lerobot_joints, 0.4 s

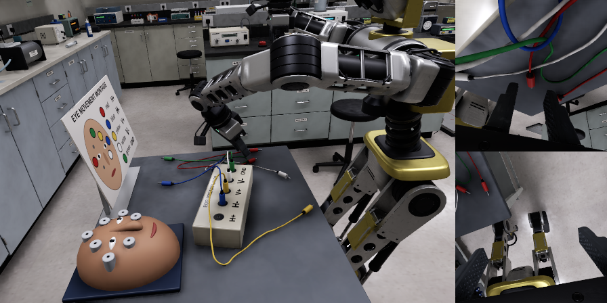R joints 105 38 -65 117 -62 113 -93, 315 -130 277, 0 0 -100, 0 -100 0, 110. L joints 106 21 -126 78 -37 73 68, 431 77 58, -42 -27 -87, 54 -84 0, 32. Torso joints 397. Base. Camera 407 880 487, 7 -88 -48, -100 -5 -5
{"right_j1.pos": 105.1, "right_j2.pos": 37.7, "right_j3.pos": -65.4, "right_j4.pos": 116.6, "right_j5.pos": -62.1, "right_j6.pos": 113.3, "right_j7.pos": -92.6, "right_grip.pos": 100, "left_j1.pos": 105.5, "left_j2.pos": 21.1, "left_j3.pos": -126.1, "left_j4.pos": 78.3, "left_j5.pos": -36.7, "left_j6.pos": 73.0, "left_j7.pos": 68.4, "left_grip.pos": 30, "t1.pos": 397.1, "forward.pos": 0.0, "left.pos": 0.0, "turn_left.pos": 0.0}

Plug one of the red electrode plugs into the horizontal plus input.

{"right_j1.pos": 104.1, "right_j2.pos": 38.1, "right_j3.pos": -65.8, "right_j4.pos": 117.6, "right_j5.pos": -63.1, "right_j6.pos": 112.5, "right_j7.pos": -92.5, "right_grip.pos": 100, "left_j1.pos": 102.7, "left_j2.pos": 20.0, "left_j3.pos": -127.2, "left_j4.pos": 80.3, "left_j5.pos": -38.2, "left_j6.pos": 68.3, "left_j7.pos": 68.9, "left_grip.pos": 30, "t1.pos": 405.4, "forward.pos": 0.0, "left.pos": 0.0, "turn_left.pos": 0.0}
